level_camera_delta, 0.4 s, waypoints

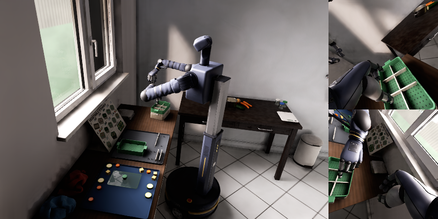R -71 831 2227, 0 100 0, -77 0 -64, 14, tips 15 32 125, 21 61 125, 4 61 126, -12 62 122, -28 63 109. L -6 955 2057, 6 99 10, -33 12 -94, 52, tips 15 -3 126, 20 -95 127, 5 -44 95, -10 -40 66, -22 -39 59. Base. Camera 1119, 2 45 89, 100 -5 0

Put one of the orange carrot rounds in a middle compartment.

R500500500500500500499t500500500i500500500m500500500r500500500l500500500 L500500500500500500520t500515496i495490497m502501480r500500500l500501499 B500500500
